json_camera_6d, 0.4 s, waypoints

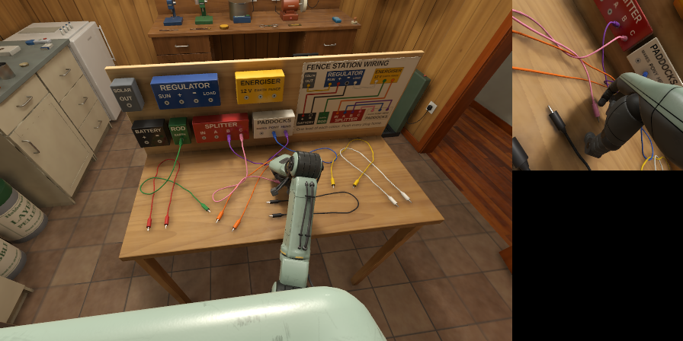R 99 50 845, 19 58 79, -46 -66 60, 42, tips 19 14 143, 20 97 144, 8 53 90, -14 48 80. Base. Head 83 48. Camera 682, 0 -67 -74
{"arm": {"position": [0.099, 0.050, 0.845], "rotation": [-0.869, 0.475, -0.140, -0.456, -0.657, 0.600], "gripper": 0.042, "thumb": [0.019, 0.014, 0.143], "index": [0.020, 0.097, 0.144], "middle": [0.008, 0.053, 0.090], "ring": [-0.014, 0.048, 0.080]}, "base": [0.000, 0.000, 0.000], "head": [1.452, 0.839]}

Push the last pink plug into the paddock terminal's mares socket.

{"arm": {"position": [0.100, 0.048, 0.841], "rotation": [-0.869, 0.475, -0.141, -0.456, -0.656, 0.601], "gripper": 0.048, "thumb": [0.020, 0.011, 0.147], "index": [0.020, 0.100, 0.148], "middle": [0.008, 0.053, 0.090], "ring": [-0.014, 0.048, 0.080]}, "base": [0.000, 0.000, 0.000], "head": [1.451, 0.839]}
